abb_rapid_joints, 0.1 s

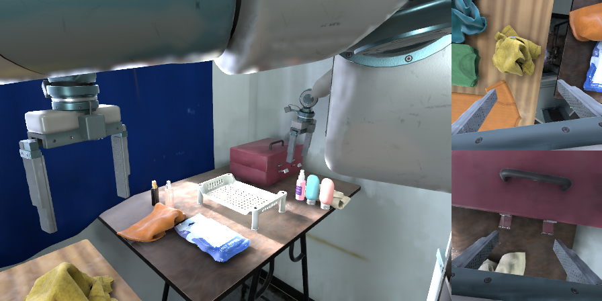R joints 17 101 -59 103 89 -40 22, 357 -692 115, 13 -4 -99, -26 -97 0, 116. L joints 77 46 -80 126 -97 96 -101, 482 199 243, 0 0 -100, 0 -100 0, 128. Torso joints 803. Base. Camera 70 455 461, 47 -84 -27, -87 -49 1
T_ROB_R: MoveAbsJ [17.4,101.4,-58.9,102.6,89.4,-40.5,21.6], vmax, fine, tool0;
T_ROB_R: g_MoveTo 115.7;
T_ROB_L: MoveAbsJ [76.9,45.7,-79.7,126.2,-96.9,96.0,-100.7], vmax, fine, tool0;
T_ROB_L: g_MoveTo 128.0;
Set_torso [803.0];
Set_base [0.0,0.0,0.0];

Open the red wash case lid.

T_ROB_R: MoveAbsJ [18.1,106.2,-63.5,107.5,81.8,-27.5,29.4], vmax, fine, tool0;
T_ROB_R: g_MoveTo 119.2;
T_ROB_L: MoveAbsJ [76.9,45.6,-79.7,126.1,-96.9,96.0,-100.7], vmax, fine, tool0;
Set_base [-0.1,0.0,0.0];
